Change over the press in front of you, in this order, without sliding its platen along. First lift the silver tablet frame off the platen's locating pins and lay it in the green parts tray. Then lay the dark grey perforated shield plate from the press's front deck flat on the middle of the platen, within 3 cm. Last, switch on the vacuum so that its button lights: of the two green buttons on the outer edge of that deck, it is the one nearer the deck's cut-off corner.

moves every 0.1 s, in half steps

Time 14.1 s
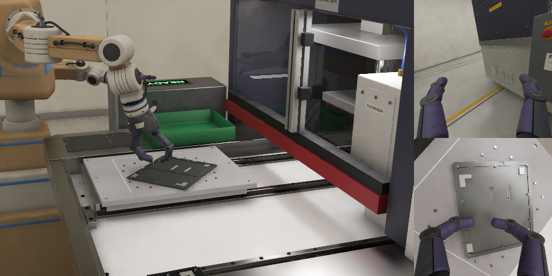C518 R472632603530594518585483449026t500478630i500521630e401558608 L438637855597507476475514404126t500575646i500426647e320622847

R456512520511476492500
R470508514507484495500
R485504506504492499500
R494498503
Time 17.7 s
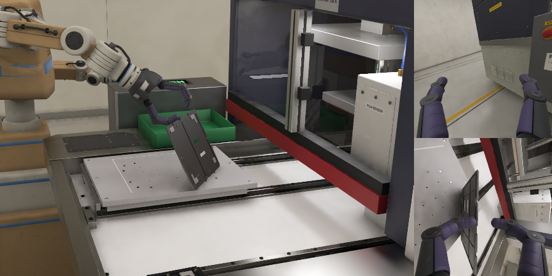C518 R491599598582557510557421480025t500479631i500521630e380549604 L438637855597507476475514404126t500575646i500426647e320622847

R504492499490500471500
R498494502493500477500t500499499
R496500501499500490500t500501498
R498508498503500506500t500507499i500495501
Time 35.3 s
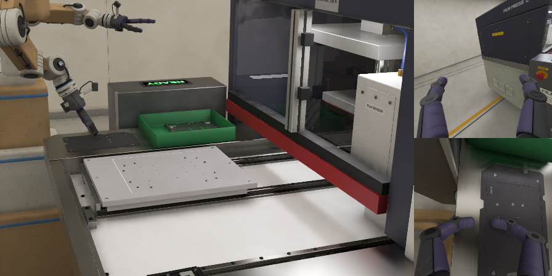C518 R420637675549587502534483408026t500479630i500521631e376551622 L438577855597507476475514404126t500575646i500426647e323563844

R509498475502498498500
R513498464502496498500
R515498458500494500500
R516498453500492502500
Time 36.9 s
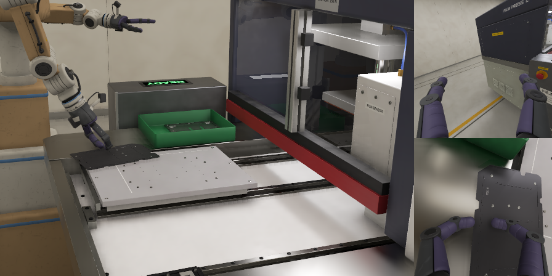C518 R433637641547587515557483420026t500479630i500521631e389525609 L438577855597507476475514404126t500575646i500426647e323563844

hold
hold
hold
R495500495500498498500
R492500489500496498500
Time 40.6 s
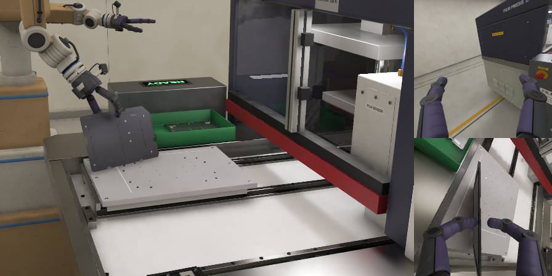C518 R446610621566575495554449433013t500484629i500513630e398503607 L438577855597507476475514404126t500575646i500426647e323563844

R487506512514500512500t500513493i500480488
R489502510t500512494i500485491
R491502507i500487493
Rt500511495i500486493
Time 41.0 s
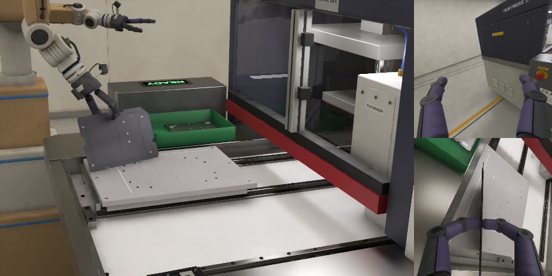C518 R444611623562579500556456430000t500490628i500505626e399502608 L438577855597507476475514404126t500575646i500426647e323563844

R497494504t500511494i500485492
R497486504t500512493i500484491
R494474503t500513492i500483489
R494466503
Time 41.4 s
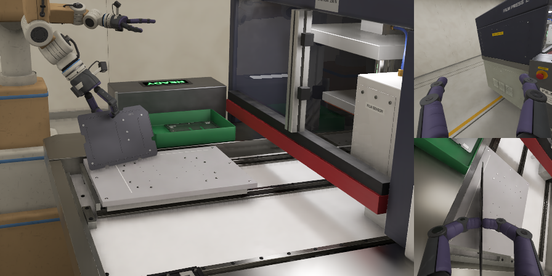C518 R443609623561579500556456430000t500490629i500505628e400500608 L438577855597507476475514404126t500575646i500426647e323563844

R496474503
hold
hold
hold
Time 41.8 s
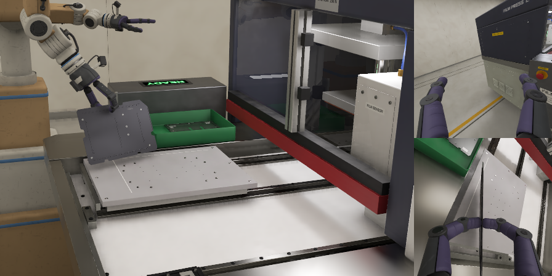C518 R443606623561579500556456430000t500491629i500505628e402497609 L438577855597507476475514404126t500575646i500426647e323563844

R511496492500504500500
R526494482500508500500
R547494472500514500500
R561492461500518500500
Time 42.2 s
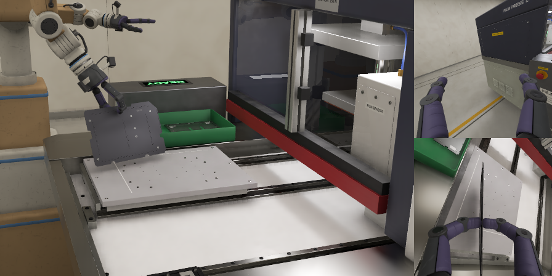C518 R451606619561579495551456426000t500491629i500505628e402496609 L438577855597507476475514404126t500575646i500426647e323563844

R574490450498522500500
R578490447498526500500
R582490447500528500500
R582492447500524500500
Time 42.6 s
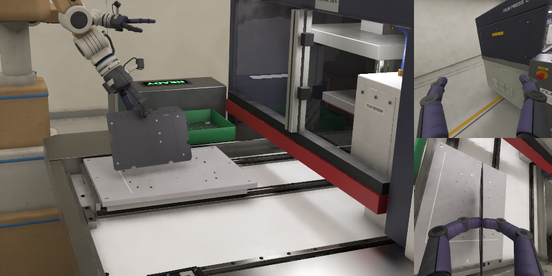C518 R469605606559579484536456418000t500491629i500505628e402498609 L438577855597507476475514404126t500575646i500426647e323563844

R572498450500516500500
R561504458
R544508470498502500500
R526508482
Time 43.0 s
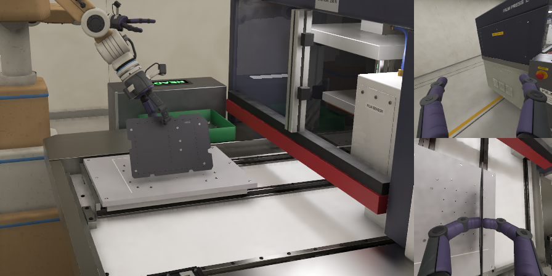C518 R481607598558579481532456416000t500491629i500505628e399510608 L438577855597507476475514404126t500575646i500426647e322563844

R511504492
hold
hold
hold
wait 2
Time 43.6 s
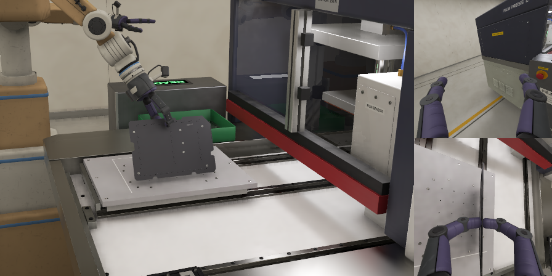C518 R482607597558579481532456416000t500491629i500505628e399514609 L438577855597507476475514404126t500575646i500426647e323563844

R498504502500504500500
R496510503502508498500
R496508503
R496506503t500510494i500486491
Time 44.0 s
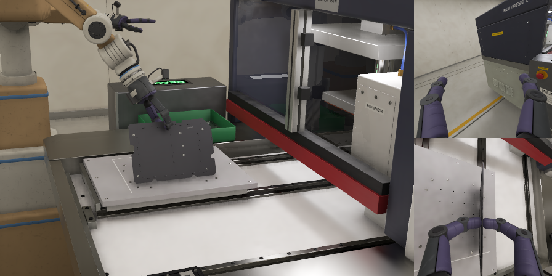C518 R482610597558579479529456415000t500491629i500505628e399516609 L438577855597507476475514404126t500575646i500426647e323563844

R498502502500498502500t500503498i500495497
R498500502500494502500t500499500i500501500
R495506511503496504500t500497500i500503500
R489516522504498503500t500499500i500501500
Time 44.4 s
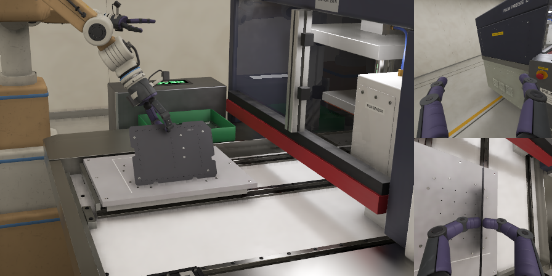C518 R482611598557580481531458415001t500489630i500507629e399518610 L438577855597507476475514404126t500575646i500426647e323563844

R486526530508500503500t500498500i500502500
R484534532511500505500t500495499i500506500
R486542532511500505500t500487500i500514501
R487546526511500505500t500495500i500507501
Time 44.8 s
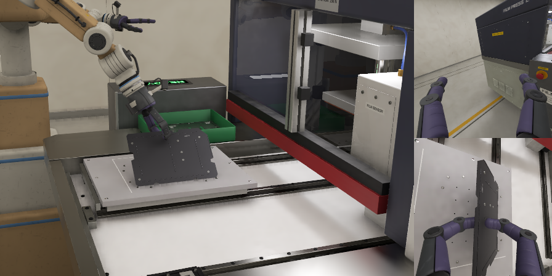C518 R480620605555583487533465412013t500483629i500513629e398525612 L438577855597507476475514404126t500575646i500426647e323563844

R491544519510500503500t500491500i500512501
R492542513510500503500t500497500i500506501
R493536509511500505500t500492501i500510501
R493532509511500505500t500497501i500504501
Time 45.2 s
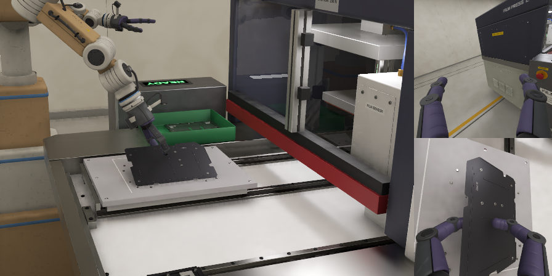C518 R478630608552585494534473410032t500474630i500523630e399533616 L438577855597507476475514404126t500575646i500426647e323563843

R497524506510500503500t500493500i500507500
R497518504508500503500t500497500i500504500
R495508505506500503500t500494502i500507502
R493504505506500503500t500496503i500508505
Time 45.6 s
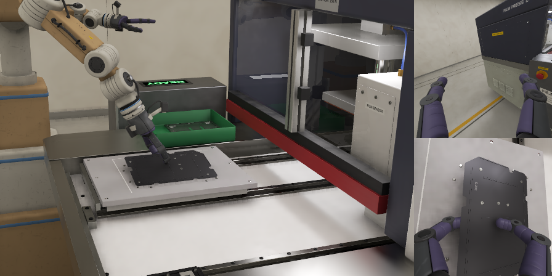C518 R478635609550587500534480408045t500468631i500530631e401537620 L438577855597507476475514404126t500575646i500426647e322563844

R492496503504500501500t500495505
R492492503504500501500t500496505i500507507
R492488501504500501500t500494506i500505506
R492488503t500496505i500504506
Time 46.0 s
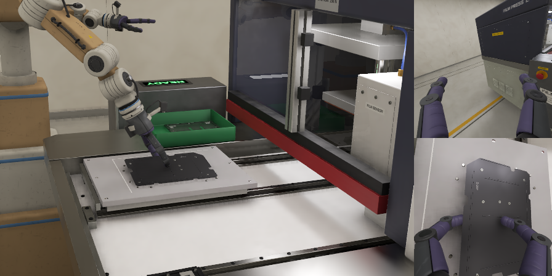C518 R477634610549587503535484408060t500462638i500539639e401537619 L438577855597507476475514404126t500575646i500426647e322563843

R491488505502500502500t500496506i500503505
R493490505502500502500i500503504
R494492503502500500500t500498505i500503505
R495492505502500500500t500497503i500503504
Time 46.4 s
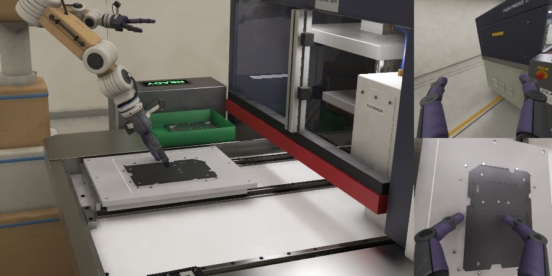C518 R476633610548588504535486407069t500457644i500543645e400535618 L438577855597507476475514404126t500575646i500426647e323563843

R496486503t500495502i500504502
R496484503
R496488503
R498492500
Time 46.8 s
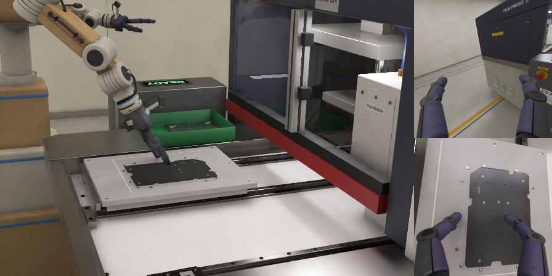C518 R475631611548588505535486407077t500453646i500547647e399533616 L438577855597507476475514404126t500575646i500426647e323563843

hold
hold
R489492512t500488500i500512500
R477488525502498500500t500476500i500524500
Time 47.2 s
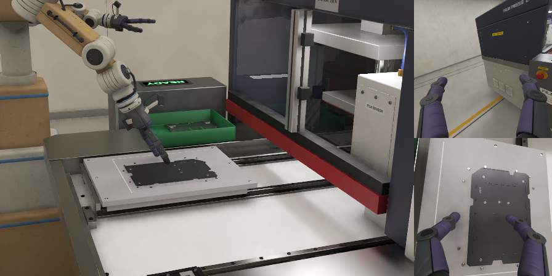C518 R474630613548588505535486407091t500446647i500553647e398533615 L438577855597507476475514404126t500575646i500426647e323563843

R461484544502494500500i500525500e485468476
R449482557502490500500t500488500i500516499
R439488571504490501500t500492499
R434494578504490501500t500495499
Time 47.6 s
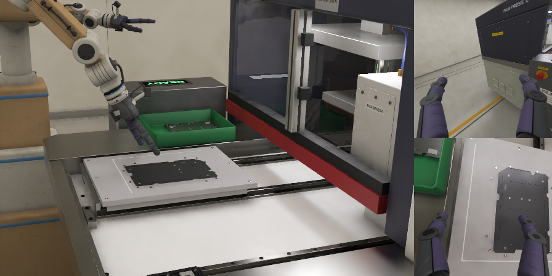C518 R463628626547588510541488409126t500426646i500574647e394525610 L438577855597507476475514404126t500575646i500426647e323563843

R434496579504488501500t500498500
R432496580504488501500t500501500
R434498578506488501500
R432498580506488501500
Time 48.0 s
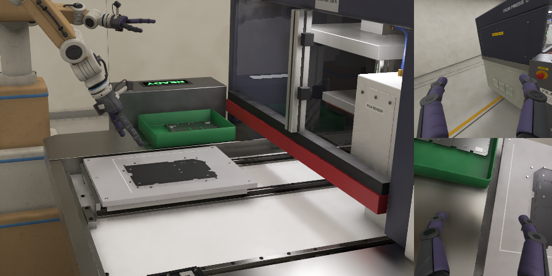C518 R449628644545588516549491413126t500426646i500574646e392521608 L438577855597507476475514404126t500575646i500426647e323563843

R432498580504488501500
R434498578504488499500
R434498579504488499500
R434500578504488501500
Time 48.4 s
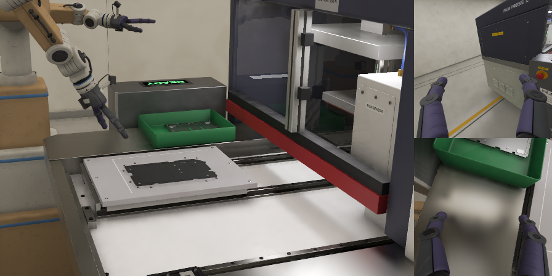C518 R435628661543588522556494417126t500426646i500574646e387525608 L438577855597507476475514404126t500575646i500426647e323563843

R436498577504490501500e479534509
R434498578504490501500
R434498578504488501500
R432500580504488501500
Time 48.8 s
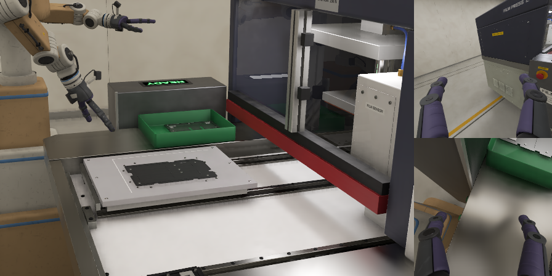C518 R421628679540587528563497422126t500426646i500574646e381534611 L438577855597507476475514404126t500575646i500426647e323563844

R434498578504488499500
R434498578504488499500
R432498580504490501500
R432502580504490501500
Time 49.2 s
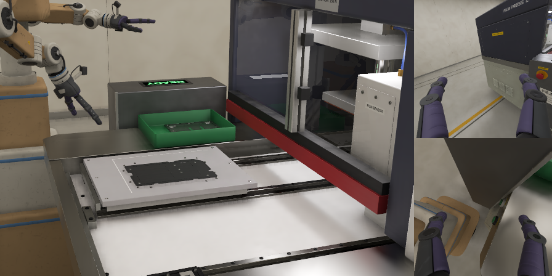C518 R407628696537587534569499427126t500426646i500574646e369546618 L438577855597507476475514404126t500575646i500426647e323563844

R441520570502492500500
R448540562502496500500
R469558538502498500500
R488566514
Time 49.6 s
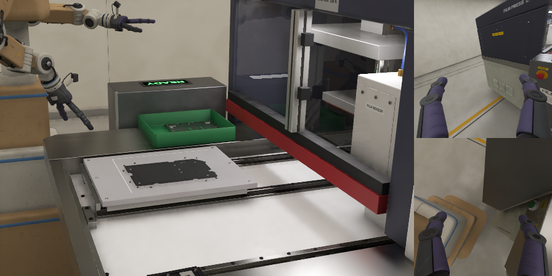C518 R398639707536586535571500430126t500426646i500574646e359556629 L438577855597507476475513404126t500575646i500426647e323563844

R496556501e509518521
R499536496
R500518498
hold
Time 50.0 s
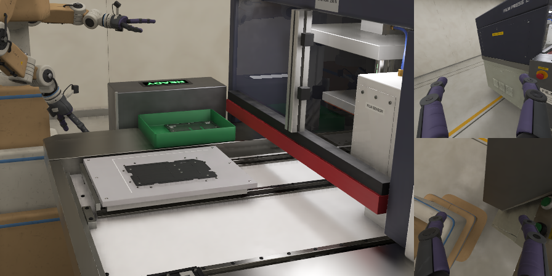C518 R398646708536586536571500430126t500426646i500574646e360559633 L438577855597507476475513404126t500575646i500426647e323563844

hold
hold
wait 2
R499498496
hold
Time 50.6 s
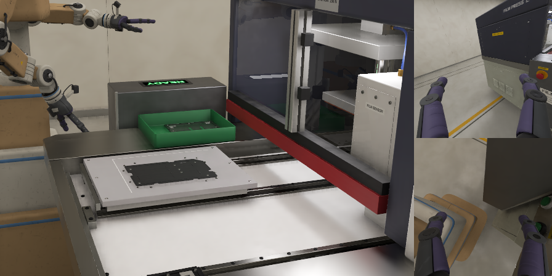C518 R398646707535586536571500430126t500426646i500574646e360559632 L438577855597507476475513404126t500575646i500426647e323563844

R500500498
hold
hold
hold
R500496488
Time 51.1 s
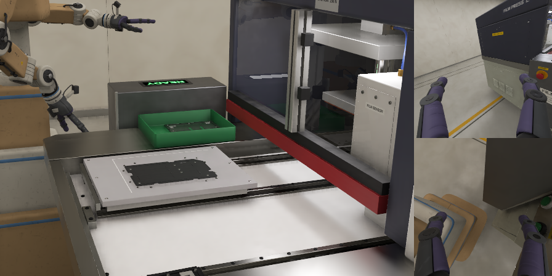C518 R398646707535586536571500430126t500426646i500574646e360559633 L438577855597507476475513404126t500575646i500426647e323563844

R501496480
R503498477
R506498481
R506498483
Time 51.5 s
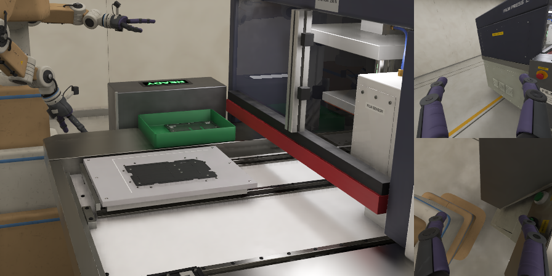C518 R399646703535586536571500430126t500426646i500574647e361557629 L438577855597507476475513404126t500575646i500426647e323563844

R504498485
R502500488
Ri500505498
R498498500i500506498
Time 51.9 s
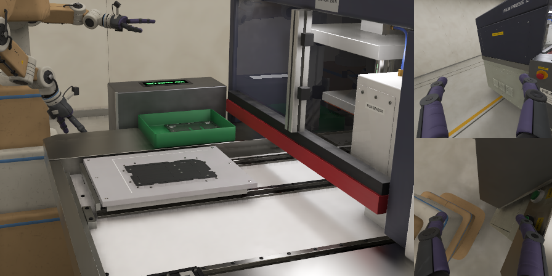C518 R399646701535586536571500430126t500426646i500569648e362556628 L438577855597507476475513404126t500575646i500426647e323563844

R495498509i500508497
R492498519i500509497
R489498524
R492498517i500501499
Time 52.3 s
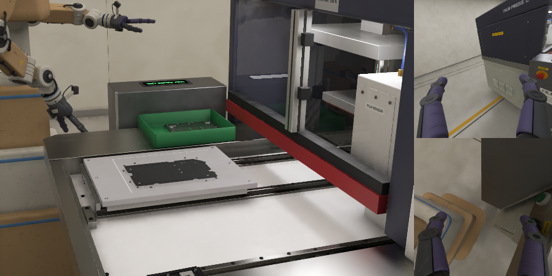C518 R398646705535586536571500430126t500426646i500577646e360558631 L438577855597507476475514404126t500575646i500426647e323563844

R497498506i500498501
Ri500497501
hold
R496498499
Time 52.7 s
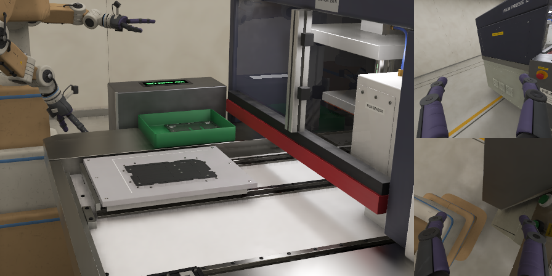C518 R398646706535586536571500430126t500426646i500574646e360558632 L438577855597507476475513404126t500575646i500426647e323563844

R490492501
R480484505
R467474508
R457468510
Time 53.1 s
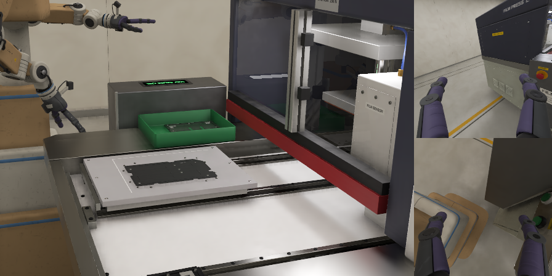C518 R393642707535586536571500430126t500426646i500574646e357558631 L438577855597507476475513404126t500575646i500426647e323563844

R455466512
R457468512
R467474508
R476482505
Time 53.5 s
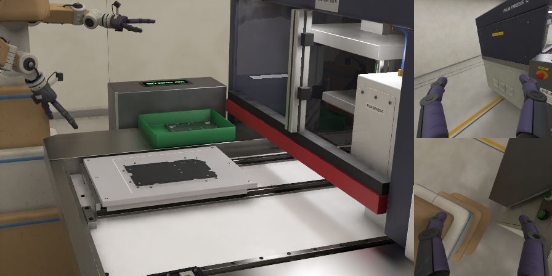C518 R385636710535587536571500430126t500426646i500574646e349556632 L438577855597507476475513404126t500575646i500426647e323563844

R488490502e496500503
R496496499500500500500
hold
hold
